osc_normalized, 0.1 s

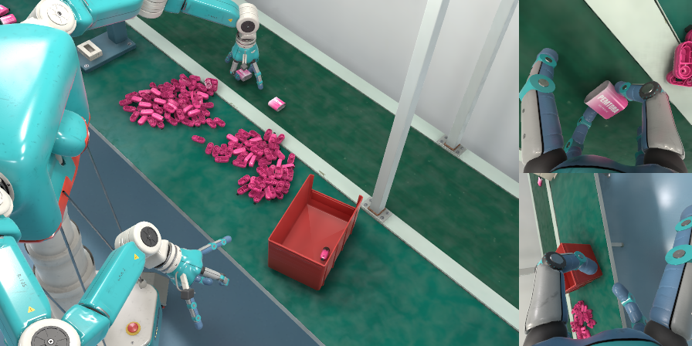R 473 -269 187, 71 1 -70, -65 38 -66, 30, tips 0 -22 111, 96 0 108, 0 22 111, -96 0 108. L 498 574 32, -3 2 -100, -71 -70 1, 36, tips 0 25 123, 76 0 121, 0 -25 123, -79 0 121. Camera 539 -938 1376, 1 64 -77, 100 2 3

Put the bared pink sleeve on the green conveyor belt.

[0.000, 0.000, 0.000, 0.000, 0.000, 0.000, 0.52, 0.000, 0.000, 0.000, 0.000, 0.000, 0.000, 0.000, 0.000, 0.000, 0.000, 0.000, 0.000, 0.000, -0.001, -0.031, -0.003, -0.005, 0.000, 0.67, 0.000, 0.000, 0.000, 0.000, 0.000, 0.000, 0.000, 0.000, 0.000, 0.000, 0.000, 0.000]
